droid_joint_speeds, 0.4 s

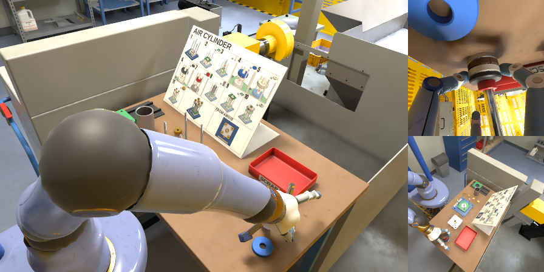R joints 93 34 57 128 72 -1 -163, 475 -267 36, 65 -7 -76, 59 66 45, 83, tips 0 -19 147, 41 24 147, -71 41 147. Torso joints 475. Base. Camera 1 -407 646, 57 52 -64, 69 -72 3

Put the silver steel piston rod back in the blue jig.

[0.00, -0.01, 0.00, 0.01, -0.21, 0.00, 0.22, 0.52, 0.000, 0.000, 0.000, 0.000, 0.000, 0.000, 0.000, 0.000, 0.000, -0.001, 0.000, 0.000, 0.000]
